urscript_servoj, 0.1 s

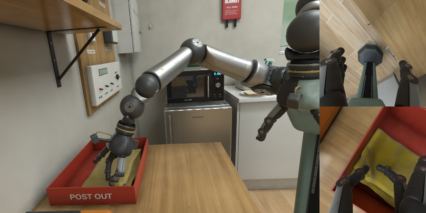R joints -56 145 29 72 -41 19 -129, 740 -433 51, 41 -8 -91, -16 -99 1, 16, tips 0 -18 145, 23 102 129, 0 16 147, -23 102 129. L joints 140 5 -114 92 -69 49 -94, 485 -16 201, 0 0 -100, 0 -100 0, 126, tips 0 76 145, 23 -74 147, 0 -74 147, -23 -74 147. Torso joints 639. Camera 970 87 414, -64 -73 -26, -74 67 -7
servoj([-0.9771, 2.5325, 0.5054, 1.2508, -0.7088, 0.3354, -2.2560]) # right
rq_move(222) # right
set_thumb([0.000, -0.018, 0.145]) # right
set_index([0.023, 0.102, 0.129]) # right
set_middle([0.000, 0.016, 0.147]) # right
set_ring([-0.023, 0.102, 0.129]) # right
servoj([2.4364, 0.0793, -1.9972, 1.6030, -1.2033, 0.8490, -1.6479]) # left
rq_move(0) # left
set_thumb([0.000, 0.076, 0.145]) # left
set_index([0.023, -0.074, 0.147]) # left
set_middle([0.000, -0.074, 0.147]) # left
set_ring([-0.023, -0.074, 0.147]) # left
set_torso([0.639])

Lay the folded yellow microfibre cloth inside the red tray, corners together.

servoj([-0.9904, 2.5382, 0.5090, 1.2496, -0.7045, 0.3264, -2.2421]) # right
rq_move(204) # right
set_thumb([0.000, -0.023, 0.145]) # right
set_index([0.023, 0.103, 0.129]) # right
set_middle([0.000, 0.021, 0.147]) # right
set_ring([-0.023, 0.102, 0.130]) # right
